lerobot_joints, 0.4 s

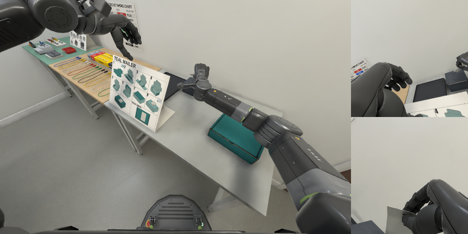R joints 70 22 -71 74 -20 -53 86, 747 -118 1036, 79 -7 -60, 60 -5 80, 0, tips 15 40 123, 20 51 125, 4 53 124, -12 50 121, -27 51 109. L joints 125 52 -99 103 80 -48 46, 559 157 1231, 35 -27 -90, -87 26 -42, 60, tips 15 -9 124, 21 -85 126, 4 -85 125, -13 -85 122, -27 -87 110. Torso joints 294. Base. Camera 93 2 1383, 67 1 -75, 1 -100 0
{"right_j1.pos": 69.7, "right_j2.pos": 21.9, "right_j3.pos": -71.0, "right_j4.pos": 74.3, "right_j5.pos": -20.2, "right_j6.pos": -53.3, "right_j7.pos": 85.7, "right_grip.pos": 0, "right_thumb_x.pos": 14.8, "right_thumb_y.pos": 40.3, "right_thumb_z.pos": 123.3, "right_index_x.pos": 20.5, "right_index_y.pos": 51.3, "right_index_z.pos": 124.8, "right_middle_x.pos": 4.5, "right_middle_y.pos": 52.7, "right_middle_z.pos": 123.8, "right_ring_x.pos": -12.5, "right_ring_y.pos": 50.2, "right_ring_z.pos": 120.7, "right_little_x.pos": -27.4, "right_little_y.pos": 50.5, "right_little_z.pos": 109.2, "left_j1.pos": 125.3, "left_j2.pos": 51.9, "left_j3.pos": -99.1, "left_j4.pos": 102.6, "left_j5.pos": 80.4, "left_j6.pos": -47.6, "left_j7.pos": 46.3, "left_grip.pos": 63, "left_thumb_x.pos": 15.0, "left_thumb_y.pos": -9.3, "left_thumb_z.pos": 124.4, "left_index_x.pos": 21.2, "left_index_y.pos": -84.6, "left_index_z.pos": 125.5, "left_middle_x.pos": 4.3, "left_middle_y.pos": -84.6, "left_middle_z.pos": 125.1, "left_ring_x.pos": -12.6, "left_ring_y.pos": -85.3, "left_ring_z.pos": 121.9, "left_little_x.pos": -27.2, "left_little_y.pos": -87.1, "left_little_z.pos": 109.5, "t1.pos": 294.3, "forward.pos": 0.0, "left.pos": 0.0, "turn_left.pos": 0.0}

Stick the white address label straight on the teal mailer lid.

{"right_j1.pos": 69.6, "right_j2.pos": 22.1, "right_j3.pos": -71.0, "right_j4.pos": 74.6, "right_j5.pos": -20.2, "right_j6.pos": -53.4, "right_j7.pos": 85.7, "right_grip.pos": 0, "right_thumb_x.pos": 15.4, "right_thumb_y.pos": 45.6, "right_thumb_z.pos": 121.1, "right_index_x.pos": 20.1, "right_index_y.pos": 45.5, "right_index_z.pos": 122.6, "right_middle_x.pos": 4.6, "right_middle_y.pos": 50.3, "right_middle_z.pos": 122.5, "right_ring_x.pos": -12.5, "right_ring_y.pos": 50.0, "right_ring_z.pos": 120.6, "right_little_x.pos": -27.5, "right_little_y.pos": 50.9, "right_little_z.pos": 109.2, "left_j1.pos": 125.4, "left_j2.pos": 51.9, "left_j3.pos": -99.0, "left_j4.pos": 102.9, "left_j5.pos": 80.3, "left_j6.pos": -47.8, "left_j7.pos": 46.6, "left_grip.pos": 63, "left_thumb_x.pos": 15.1, "left_thumb_y.pos": -9.0, "left_thumb_z.pos": 124.4, "left_index_x.pos": 21.1, "left_index_y.pos": -85.0, "left_index_z.pos": 125.3, "left_middle_x.pos": 4.2, "left_middle_y.pos": -83.6, "left_middle_z.pos": 125.1, "left_ring_x.pos": -12.6, "left_ring_y.pos": -85.1, "left_ring_z.pos": 121.9, "left_little_x.pos": -27.2, "left_little_y.pos": -87.2, "left_little_z.pos": 109.5, "t1.pos": 294.3, "forward.pos": -3.5, "left.pos": -1.5, "turn_left.pos": -1.4}
